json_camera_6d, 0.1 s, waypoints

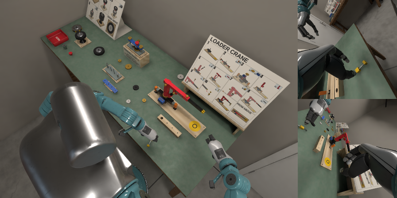R 294 217 864, 18 6 98, -36 -92 12, 24, tips 16 27 124, 24 67 126, 6 66 125. L 10 209 1015, 11 36 93, -86 -43 27, 20, tips 15 -22 124, 16 -71 125, 6 -44 74. Base. Camera 1043, 0 -52 -85
{"right": {"position": [0.294, 0.217, 0.864], "rotation": [-0.913, 0.380, 0.147, -0.364, -0.923, 0.122], "gripper": 0.024, "thumb": [0.016, 0.027, 0.124], "index": [0.024, 0.067, 0.126], "middle": [0.006, 0.066, 0.125]}, "left": {"position": [0.010, 0.209, 1.015], "rotation": [-0.496, 0.828, -0.262, -0.861, -0.432, 0.267], "gripper": 0.020, "thumb": [0.015, -0.022, 0.124], "index": [0.016, -0.071, 0.125], "middle": [0.006, -0.044, 0.074]}, "base": [0.000, 0.000, 0.000]}

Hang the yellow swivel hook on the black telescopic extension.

{"right": {"position": [0.294, 0.217, 0.864], "rotation": [-0.915, 0.375, 0.152, -0.358, -0.925, 0.125], "gripper": 0.025, "thumb": [0.016, 0.028, 0.124], "index": [0.024, 0.067, 0.126], "middle": [0.006, 0.067, 0.125]}, "left": {"position": [0.010, 0.224, 1.041], "rotation": [-0.498, 0.828, -0.258, -0.860, -0.432, 0.272], "gripper": 0.021, "thumb": [0.015, -0.022, 0.124], "index": [0.015, -0.072, 0.125], "middle": [0.006, -0.044, 0.074]}, "base": [0.000, 0.000, 0.000]}
